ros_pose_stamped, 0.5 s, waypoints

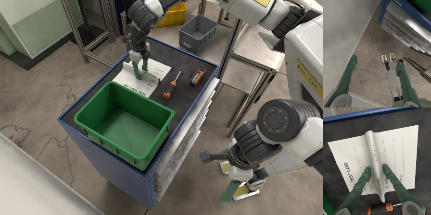R 675 -407 16, 0 0 -100, -69 -73 0, 38. L 502 177 126, 0 0 -100, -38 -93 0, 124. Camera 748 313 780, -14 -54 -83, -97 22 1
right_pose: {position: {x: 0.6749, y: -0.4068, z: 0.0163}, orientation: {x: 0.930, y: -0.368, z: 0.002, w: 0.000}}
right_gripper: {position: 0.0376}
left_pose: {position: {x: 0.5023, y: 0.1766, z: 0.1258}, orientation: {x: 0.981, y: -0.192, z: -0.001, w: 0.002}}
left_gripper: {position: 0.1240}

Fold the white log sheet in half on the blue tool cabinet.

right_pose: {position: {x: 0.6746, y: -0.4078, z: 0.0265}, orientation: {x: 0.930, y: -0.369, z: -0.001, w: 0.000}}
right_gripper: {position: 0.0192}
left_pose: {position: {x: 0.5029, y: 0.1762, z: 0.1256}, orientation: {x: 0.981, y: -0.192, z: -0.001, w: 0.002}}
